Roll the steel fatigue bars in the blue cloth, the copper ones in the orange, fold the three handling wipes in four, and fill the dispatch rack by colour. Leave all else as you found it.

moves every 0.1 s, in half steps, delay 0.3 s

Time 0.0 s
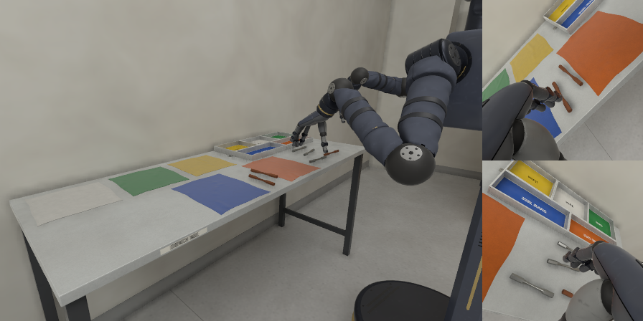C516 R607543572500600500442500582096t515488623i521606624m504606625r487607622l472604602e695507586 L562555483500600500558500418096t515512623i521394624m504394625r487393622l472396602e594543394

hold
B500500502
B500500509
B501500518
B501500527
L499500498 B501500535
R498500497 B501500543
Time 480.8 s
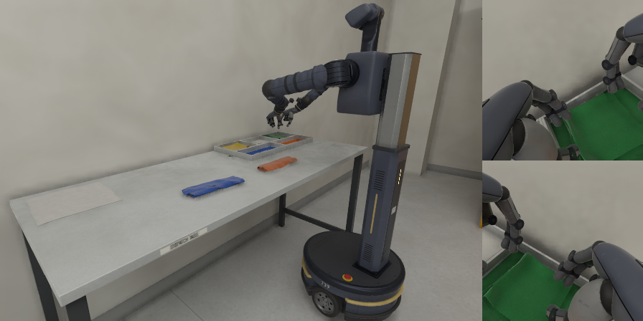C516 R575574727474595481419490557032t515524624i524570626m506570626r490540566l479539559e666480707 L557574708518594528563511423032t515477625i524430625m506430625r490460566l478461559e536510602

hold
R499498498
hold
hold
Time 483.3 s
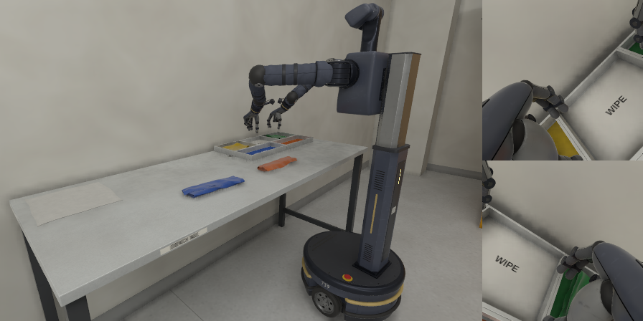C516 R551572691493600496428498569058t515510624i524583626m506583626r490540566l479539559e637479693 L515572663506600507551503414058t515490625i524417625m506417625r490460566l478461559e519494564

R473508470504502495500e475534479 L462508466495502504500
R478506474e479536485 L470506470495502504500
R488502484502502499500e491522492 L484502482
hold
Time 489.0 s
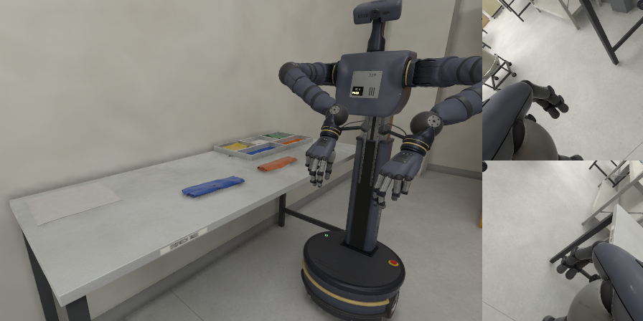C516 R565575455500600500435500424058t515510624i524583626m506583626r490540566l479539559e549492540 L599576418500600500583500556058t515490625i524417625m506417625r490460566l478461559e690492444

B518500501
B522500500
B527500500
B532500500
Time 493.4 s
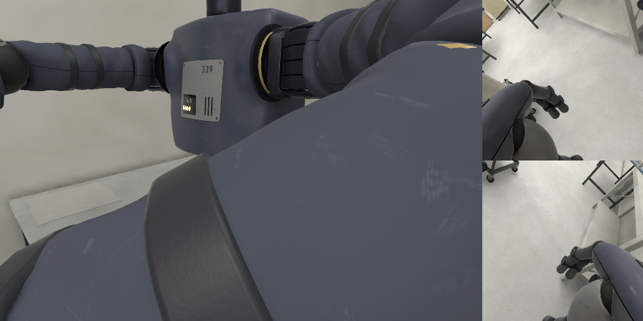C516 R413576285500600500437500423058t515510624i524583626m506583626r490540566l479539559e395492371 L447576249500600500582500558058t515490625i524417625m506417625r490460566l478461559e538492278

B500500482
B500500475
R496502501 L496500501 B500500468
R497500502 L497500502 B500500462
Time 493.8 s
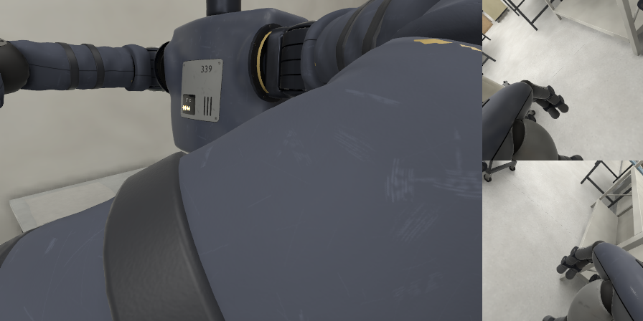C516 R411575287500600500435500424058t515510624i524583626m506583626r490540566l479539559e394492371 L444575250500600500583500556058t515490625i524417625m506417625r490460566l478461559e536492277

B500500456
B500500450
L498498501 B500500444
R498500501 B500500438
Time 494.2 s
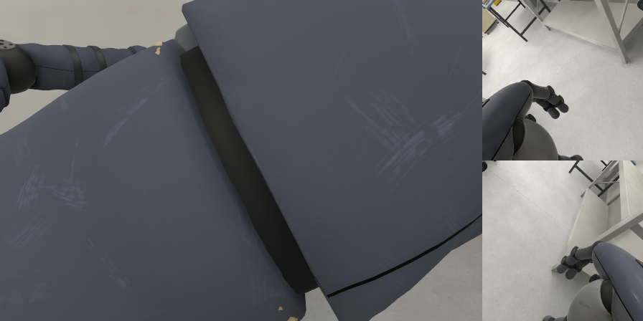C516 R398576296500600500428500431058t515510624i524583626m506583626r490540566l479539559e391492381 L428576256500600500588500547058t515490625i524417625m506417625r490460566l478461559e524492274

B500500434
R500498503 B500500430
L500500503 B500500426
B500500422
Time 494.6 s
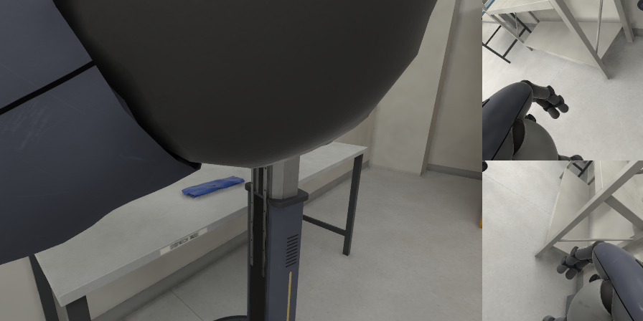C516 R380576316500600500417500445058t515510624i524583626m506583626r490540566l479539559e387492400 L402576271500600500595500531058t515490625i524417625m506417625r490460566l478461559e501492272

B500500420
R500500503 L498498501 B500500418
B500500416
B500500415
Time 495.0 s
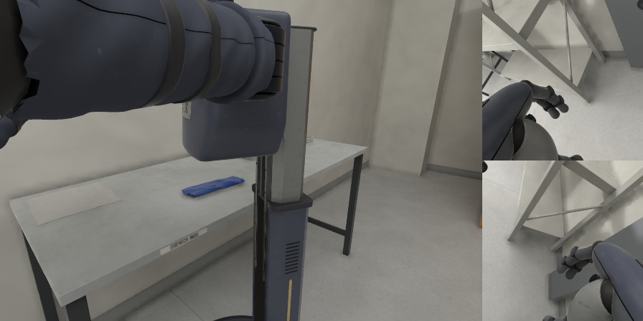C516 R362575346500600500406500465058t515510624i524583626m506583626r490540566l479539559e388492425 L373576297500600500600500509058t515490625i524417625m506417625r490460566l478461559e470492275

B500500416
B500500417
B500500417
B500500419
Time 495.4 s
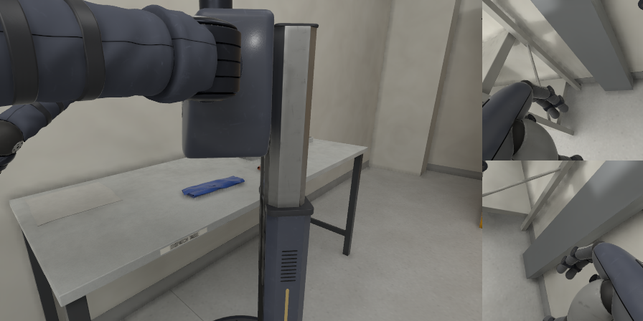C516 R350575383500600500401500489058t515510624i524583626m506583626r490540566l479539559e395492452 L348576333500600500599500484058t515490625i524417625m506417625r490460566l478461559e437492287

B500500422
B500500425
L502500499 B500500428
B500500433
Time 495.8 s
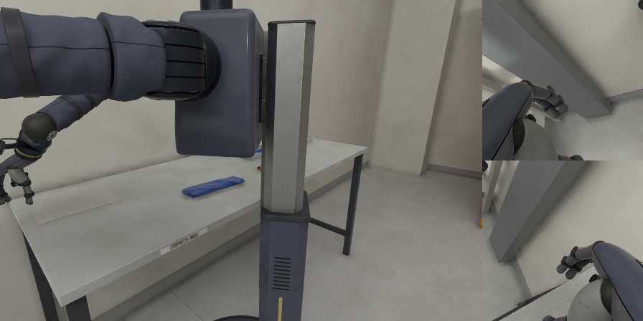C516 R348575420500600500401500514058t515510624i524583626m506583626r490540566l479539559e409492477 L334576372500600500592500460058t515490625i524417625m506417625r490460566l478461559e408492306

B500500438
R500500497 B500500443
B500500448
L500498497 B500500454
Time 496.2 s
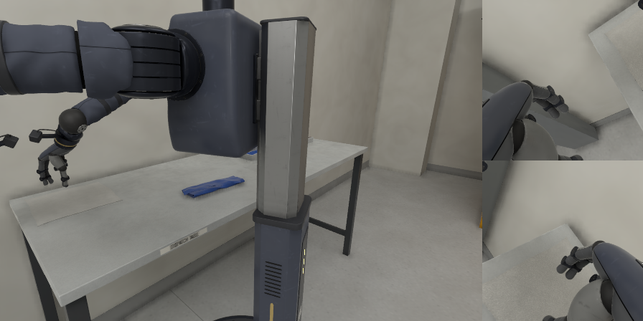C516 R353575452500600500406500535058t515510624i524583626m506583626r490540566l479539559e426492495 L329576408500600500581500441058t515490625i524417625m506417625r490460566l478461559e388492328

B500500461
R499498498 B500500468
L500500497 B500500475
B500500482
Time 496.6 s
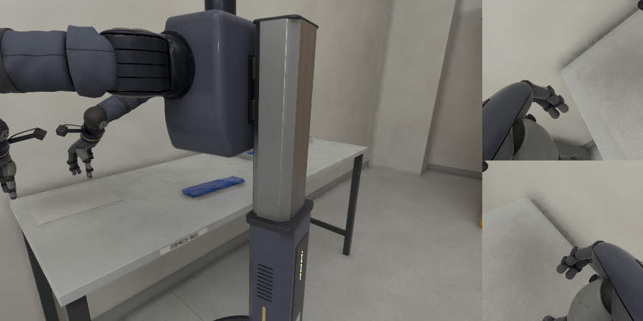C516 R361576474500600500413500549058t515510624i524583626m506583626r490540566l479539559e440492505 L331576433500600500571500430058t515490625i524417625m506417625r490460566l478461559e376492347

R500500497 L499500496 B500500489
hold
hold
R500502500 L500502500 B500500500
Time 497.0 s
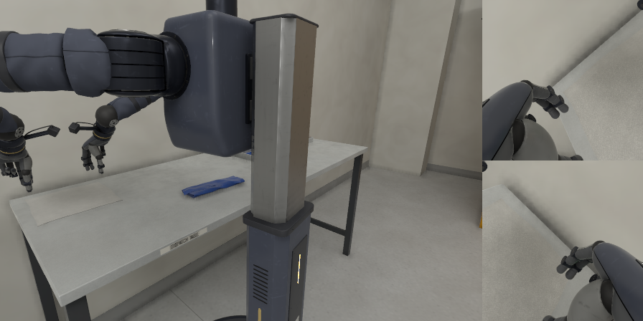C516 R366575483500600500416500555058t515510624i524583626m506583626r490540566l479539559e448492510 L333576445500600500566500425058t515490625i524417625m506417625r490460566l478461559e371492357

R501512502 L501512504
R504524505500502500500e501526502 L502522509500502500500
R505532506500504500500e508542507 L501532514500504500500
R504538509500504500500e504540502 L502538516500504500500
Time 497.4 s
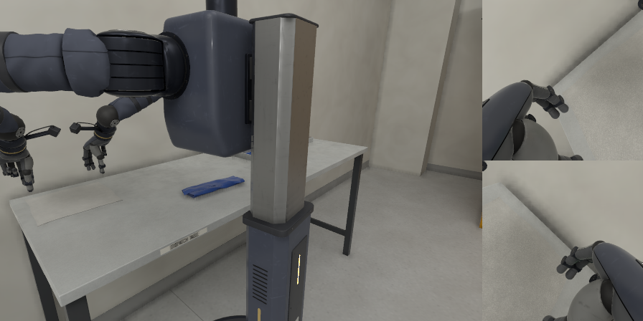C516 R366576483500600500416500555058t515510624i524583626m506583626r490540566l479539559e449493510 L333576445500600500566500425058t515490625i524417625m506417625r490460566l478461559e371492358

R504542509501504502500 L502540516500504500500
R506542508501504502500 L502540513500504500500
R505538506 L502538513500504500500
R504536505500502500500 L502536513500504500500
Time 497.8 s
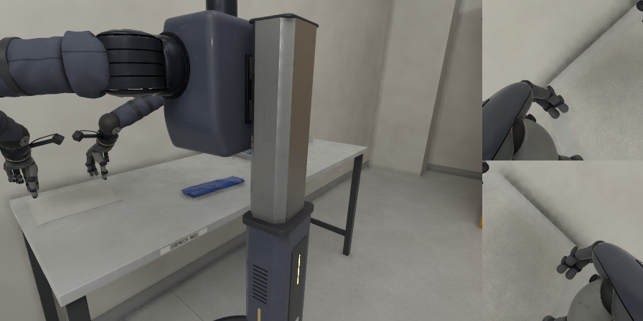C516 R367583485500600500418500557058t515510624i524583626m506583626r490540566l479539559e449500511 L334583448500600500564500423058t515490625i524417625m506417625r490460566l478461559e370496362

R504532505 L500530510
R504526502500502500500 L502524506501502502500
R501518502 L501518502
R502514499 L500514500
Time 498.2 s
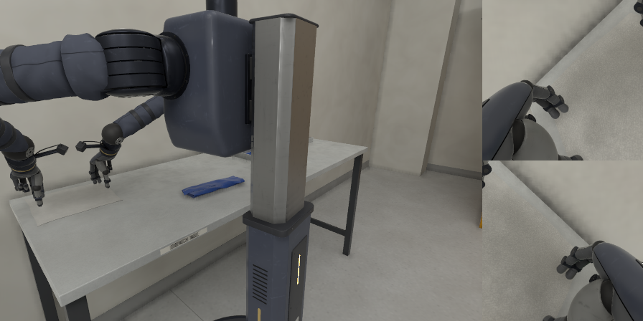C516 R368592486500600500419500559058t515510624i524583626m506583626r490540566l479539559e450505510 L334592451501600500562499421058t515490625i524417625m506417625r490460566l478461559e370501367

R500512500e504518499 L500510500
R500512500e504522499 L500510500
R501510502e506516501 L500510500
R500508500 L500508500
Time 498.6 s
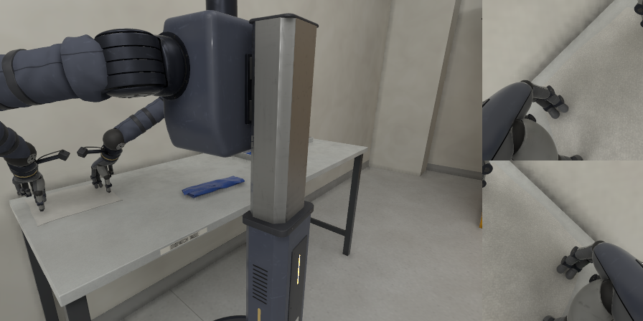C516 R368596486500600500419499559058t515510624i524583626m506583626r490540566l479539559e450509509 L334596452500600500561500421058t515490625i524417625m506417625r490460566l478461559e370504368

R500508500 L502506499
R502508499 L502506499
hold
R500508500500500500500
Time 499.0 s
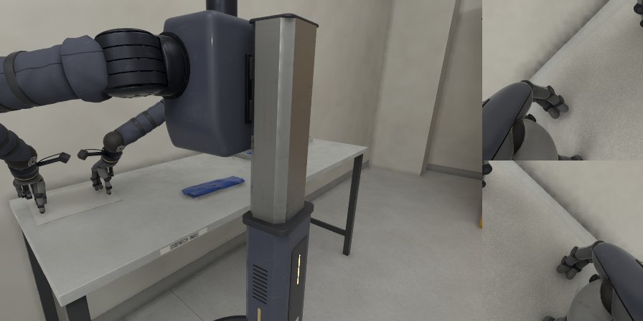C516 R368597486499600501419499559058t515510624i524583626m506583625r490540566l479539559e451512508 L334597452500600500561500421058t515490625i524417625m506417625r490460566l478461559e371505369

hold
Rm501501500
Rt501500501
hold
L500506500499500498500m501500501
hold
R500508500500500500500
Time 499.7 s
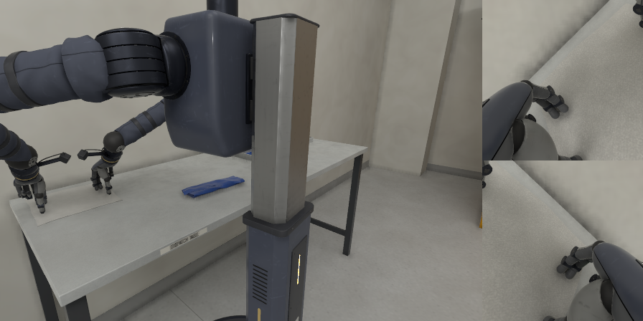C516 R368597486499600500420499559058t514510624i524583626m507583625r490540566l479539559e451512508 L334597452500600501561501421058t515490624i524417625m506417625r490460566l478461559e371505369

Rt502500500m499500500 L499508498
hold
Lm500499501
Lm499498501
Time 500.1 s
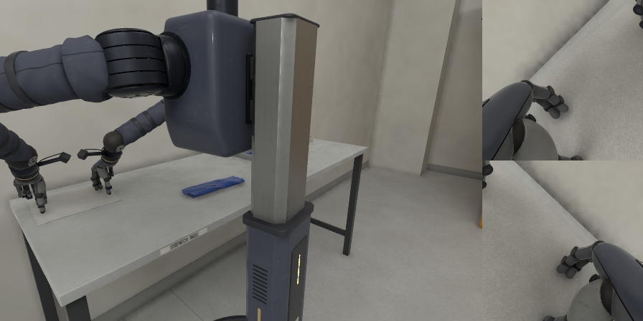C516 R368597486500600500419500559058t514511625i524583626m507584625r490540566l479539559e451512508 L334597452500600501561500421058t515490624i524417625m507418625r490460566l478461559e371505369

Rt501503500i500496500m500496500 Lt500496500i500504500m499504500
Rt501504500m500495500 Lt500495500i500505500m500505500
Ri500495500 Li500505500m500505500
R500510500t501504500i500496500m500496500 Lt500495500i500504500
Rt500504500 Lt500497500i500502500
Rt501505500 Lt501490499i500505499m500505499r500499498l501500499
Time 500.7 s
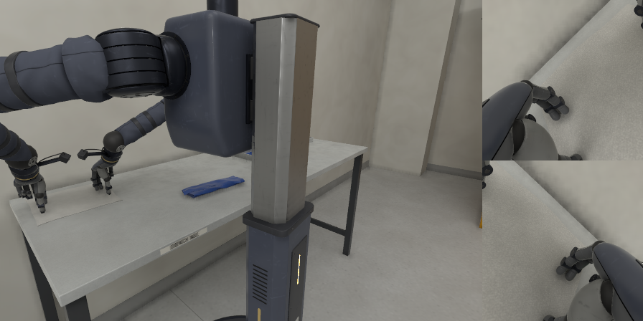C516 R368597486500600500419500559054t515511625i523580626m506580625r490540566l479539559e451512508 L334597452500600501561500421052t515488624i524420625m506421625r490460566l478461559e371505369

Ri500497500m500498500 Lt501484498i499508499m500508498r500500497l501500497
Rt501511499i500494499m500495499r500500497l500500498 Lt501484497i499508499m500508498
Rt502518497i499491498m500492498 Lt501491499i500506500m500505500r500500497
Rt501515498i499492499r500500497l501500497 Lt500499500m500503501r500500497l501500498
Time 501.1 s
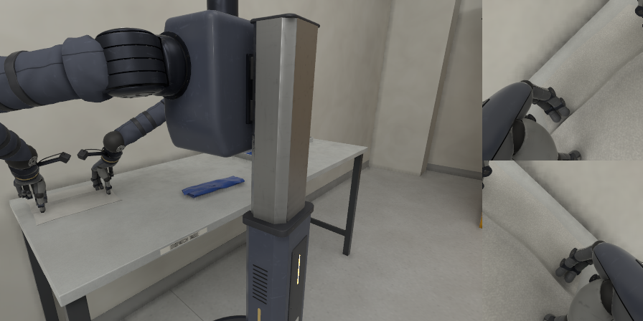C516 R368597486500600500419500559049t514513624i523577626m506577625r490540566l479539559e451513508 L334597452500600500561500421042t515482624i524425625m506425625r490460565l479461559e371505369

Rt501507499i500495500m500496500r500500497 Lt499513502i501493501m500492502r499499503l500500503
Rt500500501m500498501r500500497l501501498 Lt499513502i500490501
Rt500497501r500500497l500500498 Li500489501m500491501
Rl500500498 Lt500506501i500492501m500494501r500500502
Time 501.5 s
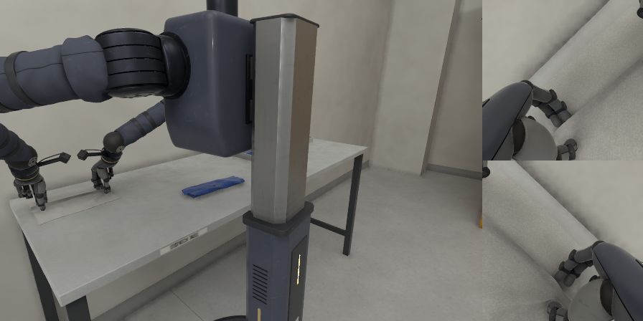C516 R368598486499600500419499559026t516529622i523569624m506569623r490540563l479540557e451513508 L334597452500600501561500421024t516471623i524431625m506432624r491460561l479461556e371505369

Ri500499500m500499500r500501499l500500499 Lt500504500i500495500
Rt499496501 Lt500504500i500497500
Rr500501502l500500502 Lt500498500i500500499m500501500
Rt500502500i500497500m500497500 Lt500495500i500504500m500504500
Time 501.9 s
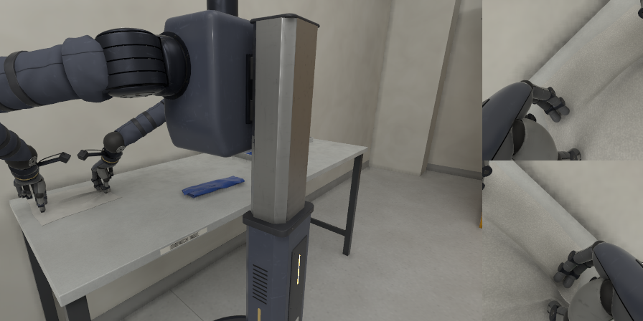C516 R368598486499600500419499559024t516528623i523567625m506568624r490540560l479540554e451513508 L334597452500600501561500421046t515482624i524421626m506423625r490460566l479461559e370505369

R501508502t501508498i500494499m500494499r500501500l501500500 Li500505500m500505500
Rt501512497i499492498m500493498r500500497l500501498 Lt500496500
Rt501511497m500494498 Lt500496500i500505500m500505500
Rt500508498i499495499m500496499r499500497l500501498 Li500505500m500505500
R501504502i500496500m500497500l500501498 L499508496498500501500t500496500i500505500
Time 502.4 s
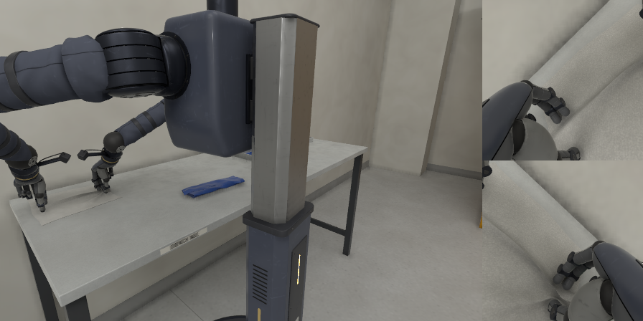C516 R368598486499600500419499559016t516532622i523563624m506563624r490541561l479540555e451513508 L334597452500600501561500421039t515479624i524424625m506427625r490460566l479461559e370505369

R501504502500500500500t500503500i500496500m500497500r500501498 Lt500496500i500505500m500505500
R501504502t500504500i500496500m500496500l500501498 L498508497501500502500t500496500i500505500m500505500
R500504500501500502500t500505499i499495499m500496499r500501499l500500499 L498508497t500495500i500505500
R500504500t500506499i499495499m500496499r500501499 Lt500495500i500505500m500505500
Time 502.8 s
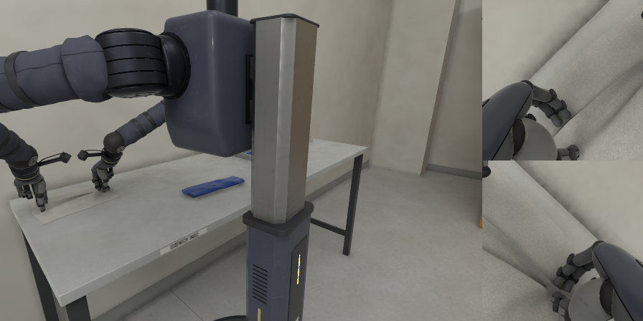C516 R368598486499600500419499559003t516540620i523558623m506559623r490541558l478542552e451513508 L334597452500600500561500421031t515477624i524429625m507431625r490460566l479461559e370505369

Rt500507498i499495499m500495499 L499508498501498502500t500495500i500505500m500505500
R500504500503500500500i500495499 L499508498t500495500i500505500m500505500
R500504500t500508498i499494499m500495499 L499508498501500502500t500495500i500505500m500505500
Ri499494498m499495498 L499508498t500494500i500505500m500505500
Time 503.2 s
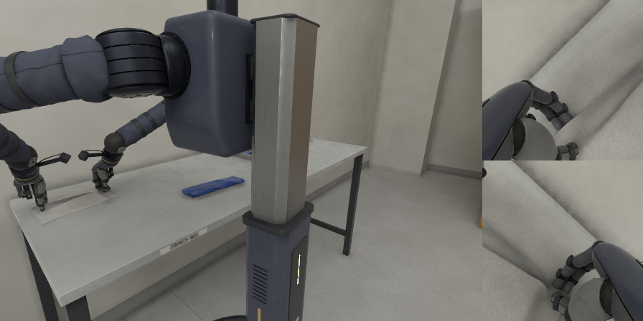C516 R368598486498600501419498559001t517540621i523556624m506557623r490543556l478542551e451513508 L334597452499600501561501421022t515473625i524435625m507437625r490460566l479461559e371505369

Rt500509497i499493498m499494498 L499508498503500500500t500494500i500505500m500505500
Rt500510497 Lt500493500i500505500m500505500
Ri499493498 Lt500493499i500506500m500505500
Rm500494498 Lt500492499i500506500m500505500
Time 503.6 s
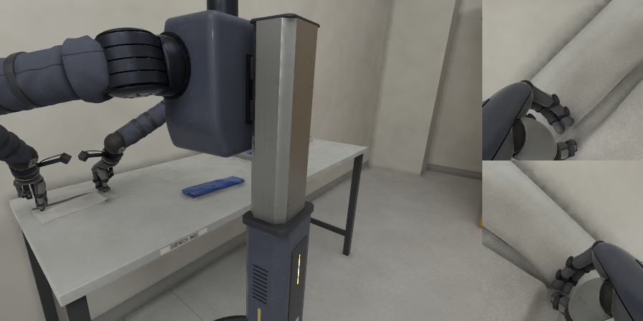C516 R368598486497600502419496559000t517540622i523555624m506556624r490543556l478542551e451513508 L334597451498600502561503421012t515469625i524441626m507444625r490460566l479461559e371506368

Ri499492497m500493497 Lt500493500i499506500m500506500
Rt500511496 Lt500493499i499507498
R501506502500500500500 Lt501491498i499505499m499504498
Lt501484495i498508498m499508496r500500498l500500498
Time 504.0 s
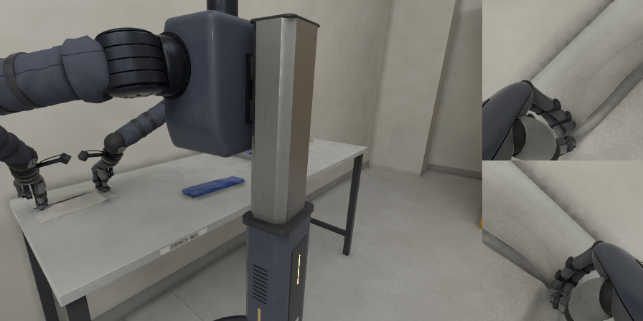C516 R368597486497600502419496559000t517540623i523555625m506555624r490543556l478542551e451513508 L334597452498600503561504421002t515465625i524447626m507448626r490460566l479461559e371506367

Lt502478492i497510496m498511494r500500497
R500506500 Lt502477491i497510496l501500497
Lt502476491i497509496m498511494r500500497
Lr500500497l501499497
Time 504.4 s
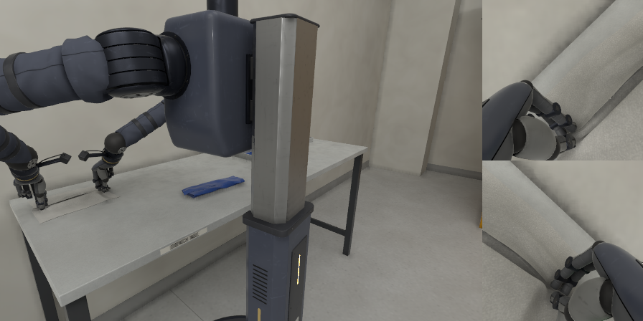C516 R368597486497600502419496559000t517540623i524555625m506555624r490543556l478542551e451513508 L334597452498600504561504421000t515464626i524450626m507449626r490460565l479461558e371506367

hold
Lm502508496r500500497l500500498
Ll500500498
Lr500499497l500500498
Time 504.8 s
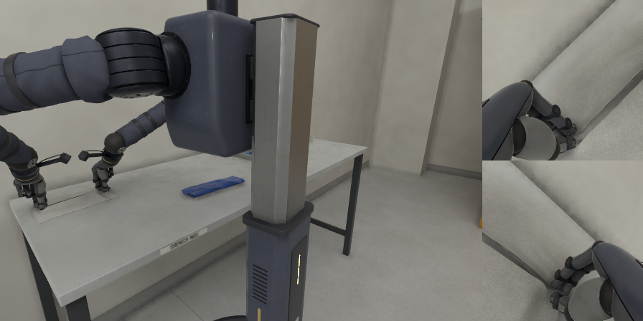C516 R368597486497600502419496559000t517540623i524555625m506555624r490543556l478542551e451513508 L334597452498600504561504421000t514465626i524452625m503453625r490460561l479460555e371506367

Ll500499498
Lr500499498
R500502500 L500508497r500499498l500499499
R500496500 L500502497l500499499
R500492500 L500496497r500499499
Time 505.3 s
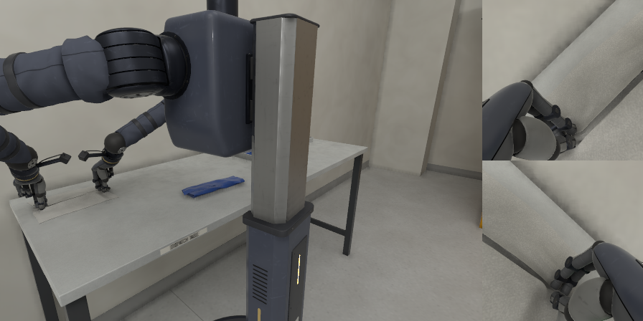C516 R368597486497600502419496559000t517540623i524555625m506555624r490543556l478542551e451513508 L334597452498600503561504421000t515465626i524453625m505453625r490459558l479460552e371506367

R500486500 L500488497r499498499
R500482500 L500482500e497482500
R500480500 L500478500
R501480502i498492498 L500480500
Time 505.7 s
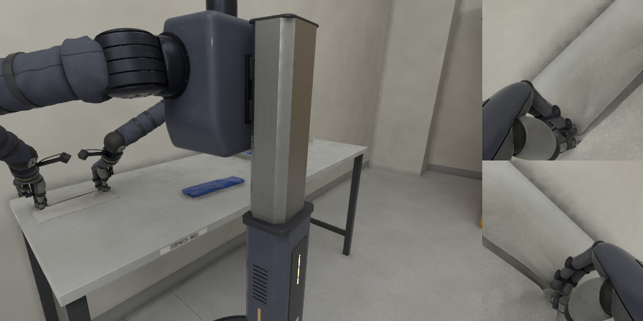C516 R368596486497600502419496559000t517540623i524555625m506554624r490543556l478542551e451512509 L334596452498600503561503421000t514464626i523454624m505453625r490458556l478458551e371506367

R501480502 L502482499
R500482500m500494497 L502484499
R500486500t500513495i498492497e501484504 L500484500
R501490502m499494498 L500490500
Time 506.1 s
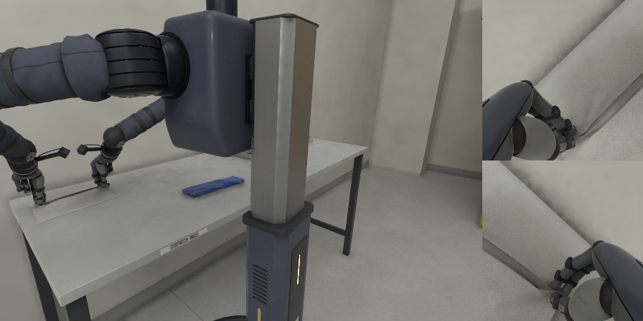C516 R368592486497600502419496559000t517540623i524554625m506554624r490543556l478542551e451510510 L334592452498600503561504421000t514464626i523455624m505453625r490457556l478458551e370503366

L500496500
hold
Rm500494497
hold
